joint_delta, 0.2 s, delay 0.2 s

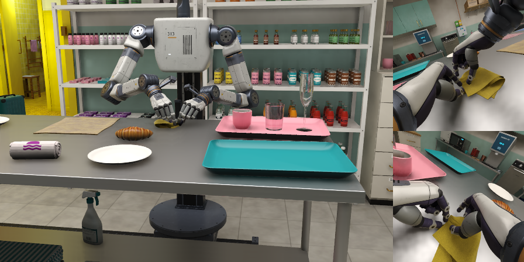R joints 32 19 -49 102 28 -57 34, 542 47 925, 4 36 -93, 89 42 20, 25, tips 16 19 125, 16 74 125, 7 43 74, -10 40 66, -21 39 59. L joints -3 20 -24 119 6 -38 35, 505 70 919, 40 -44 -80, -88 5 -47, 0, tips 15 -37 124, 16 -56 125, 6 -44 74, -10 -40 66, -21 -39 60. Torso joints 771. Base. Camera 2134 417 1288, -96 -16 -24, -17 99 -1

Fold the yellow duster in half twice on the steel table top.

R510494501478509509490501t498500500i500500500m500500500r500500500l500500500 L501500500497500501500502t498504501i500500501m500500500r500500500l500500500 B500500500
